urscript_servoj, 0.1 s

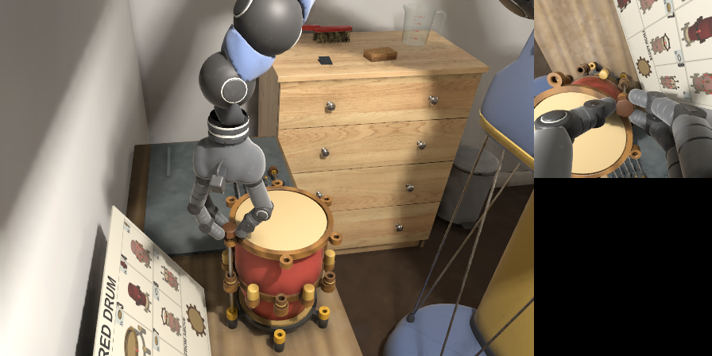R joints 126 -6 -143 88 -33 36 -149, 818 111 277, 0 0 -100, 91 -41 0, 16, tips 0 -21 176, 15 17 177, -15 20 178. Torso joints 739. Base. Camera 889 672 782, -19 -79 -58, -98 21 3
servoj([2.1922, -0.1078, -2.5010, 1.5443, -0.5759, 0.6304, -2.6056])
rq_move(227)
set_thumb([0.000, -0.021, 0.176])
set_index([0.015, 0.017, 0.177])
set_middle([-0.015, 0.020, 0.178])
set_torso([0.739])
set_base([0.000, 0.000, 0.0000])

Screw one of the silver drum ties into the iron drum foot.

servoj([2.1499, -0.0687, -2.4216, 1.5254, -0.6969, 0.6047, -2.2457])
rq_move(252)
set_thumb([0.000, -0.012, 0.173])
set_index([0.015, 0.014, 0.176])
set_middle([-0.015, 0.011, 0.175])
set_base([0.000, 0.000, 0.0002])
